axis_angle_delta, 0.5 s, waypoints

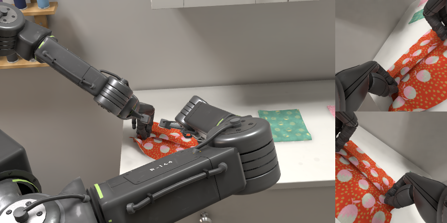R 603 -55 863, 0 0 -100, 95 31 0, 0, tips 13 31 105, 18 41 105, 3 40 105, -11 38 102, -23 40 92. L 554 109 863, 0 0 -100, -97 -24 0, 0, tips 13 -30 106, 18 -40 105, 3 -43 106, -10 -39 103, -23 -40 92. Camera -63 -586 1606, 57 57 -59, 68 -73 -4

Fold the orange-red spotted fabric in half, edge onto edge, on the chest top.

right position: 0.0 -0.1 3.9; rotation: -0.64 0.75 -0.16 0.1; gripper: 0.0; thumb: 0.1 1.9 -0.7; index: -0.1 -0.8 -0.4; middle: 0.1 -0.5 -0.2; ring: 0.0 0.0 0.0; little: -0.1 0.0 0.0
left position: -0.1 0.1 3.9; rotation: 0.31 0.10 -0.95 0.4; thumb: 0.1 -2.0 -0.8; index: -0.1 0.8 -0.3; middle: 0.0 0.5 -0.3; ring: 0.0 0.0 0.0; little: 0.1 0.0 0.0
